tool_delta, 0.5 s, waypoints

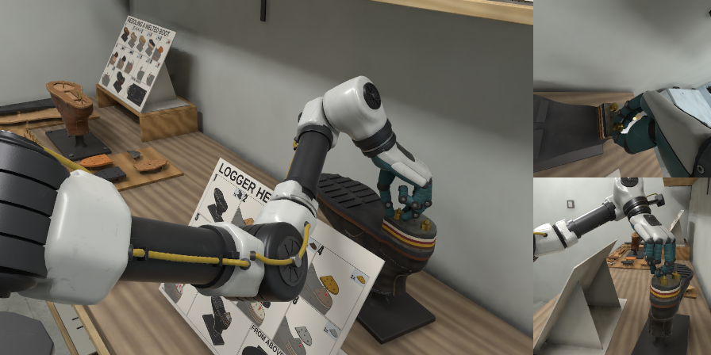R 251 421 741, 0 100 0, 100 0 -8, 10, tips 16 33 124, 24 60 125, 6 58 124, -10 40 62, -21 40 56. Base. Camera 658, 2 44 90, 100 -4 0

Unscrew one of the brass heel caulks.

R500502500500500373490t500512496i499495498m500497499r500501496l500500497
